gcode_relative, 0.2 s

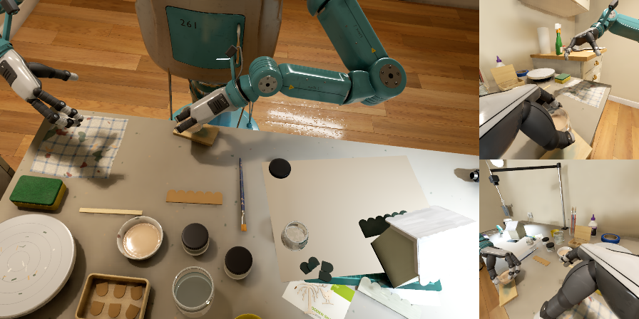R 452 -237 937, -31 67 -68, 93 37 -6, 96, tips 15 -12 123, 21 106 124, 4 106 125. L 389 -15 842, -29 -55 -78, -83 55 -8, 37, tips 15 -18 124, 22 -65 125, 4 -75 126. Camera 926 113 1485, -55 1 -83, -9 99 8

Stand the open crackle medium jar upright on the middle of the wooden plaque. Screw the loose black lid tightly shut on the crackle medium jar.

T2 G91 G1 X-13.2 Y2.8 Z-18.4 A0.2 B-0.1 C-1.2 S22.7
